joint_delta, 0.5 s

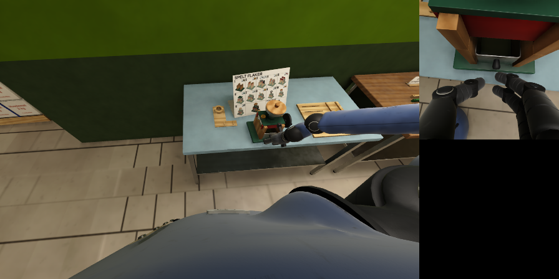R joints 76 79 -121 119 -26 -35 -155, 561 -512 50, 41 -3 -91, -7 -100 0, 17, tips 0 -20 176, 15 21 179, -15 18 178. Torso joints 924. Base. Camera 124 -24 892, 53 -11 -84, -20 -98 -1

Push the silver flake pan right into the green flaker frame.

R500537507542474489509524t500484500i500514500m500516500 B500500500
